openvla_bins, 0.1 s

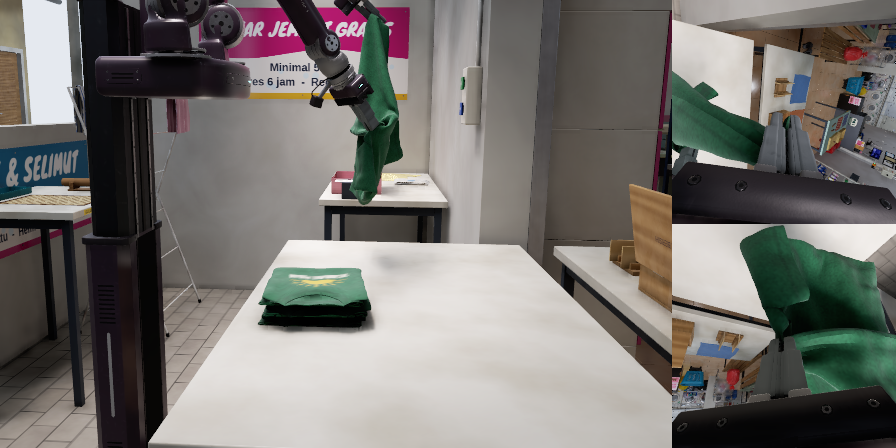R 85 -245 1539, 52 72 45, -57 -10 81, 3. L 115 -529 1653, 74 65 17, 67 -70 -23, 7. Base. Camera 400, 1 -98 -18

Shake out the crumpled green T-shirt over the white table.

128 128 128 128 128 128 0 128 128 128 128 128 128 10 128 128 128
